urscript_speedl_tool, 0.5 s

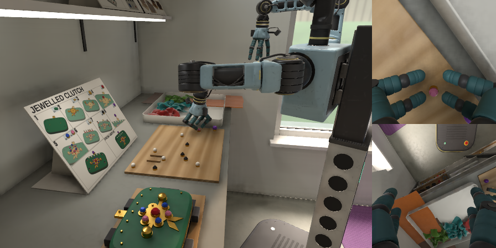R 363 149 1309, 0 100 0, -62 0 -78, 112, tips 19 -66 131, 19 66 131, -19 66 131, -19 -66 131. L 49 459 1118, -9 99 11, 77 0 64, 22, tips 19 19 109, 19 -19 109, -19 -19 109, -19 19 109. Base. Camera 476, 0 36 93, 100 0 0

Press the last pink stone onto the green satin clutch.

speedl(in_tool([0.000, 0.000, 0.000, 0.00, 0.00, 0.00]), a=5) # right
rq_move(0) # right
set_thumb([0.000, 0.000, 0.000]) # right
set_index([0.000, 0.000, 0.000]) # right
set_middle([0.000, 0.000, 0.000]) # right
set_ring([0.000, 0.000, 0.000]) # right
speedl(in_tool([-0.002, 0.000, 0.003, 0.00, 0.00, 0.00]), a=5) # left
rq_move(226) # left
set_thumb([0.000, -0.010, 0.000]) # left
set_index([0.000, 0.010, -0.001]) # left
set_middle([0.000, 0.010, 0.000]) # left
set_ring([0.000, -0.010, 0.000]) # left
set_base([0.000, 0.000, 0.000])
